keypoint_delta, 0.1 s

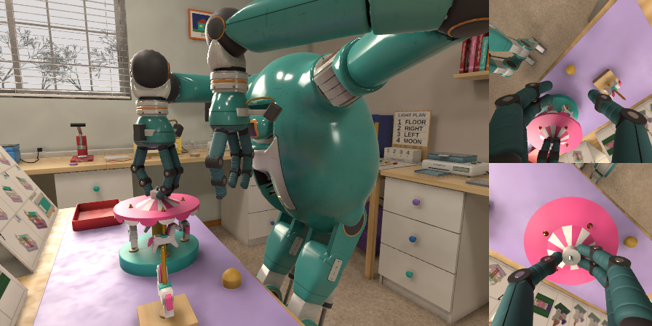R -180 143 562, 0 100 0, 91 0 -41, 21, tips 0 -20 146, 12 18 147, -12 18 147. L -24 108 460, 0 100 0, -36 0 -93, 53, tips 0 36 145, 12 -35 147, -12 -35 147. Base. Camera 298, 0 16 99, 100 0 0

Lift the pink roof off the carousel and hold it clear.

R500500500516500493484500507t500519493i500490496m500489496 L500500500t500500500i500500500m500500500 B500500500
